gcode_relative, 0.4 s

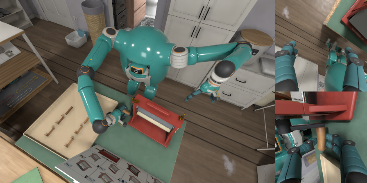R 417 35 41, -77 15 -62, 61 -9 -78, 18, tips 0 -17 145, 12 18 146, -12 17 146. L 240 420 182, 0 0 -100, 42 -91 0, 126, tips 0 75 145, 12 -74 147, -12 -74 147. Base. Camera 749 222 782, -55 -19 -81, -39 92 5

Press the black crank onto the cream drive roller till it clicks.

T1 G91 G1 X-9.3 Y0.9 Z-1.0 A0.2 B1.6 C0.0 S2.5
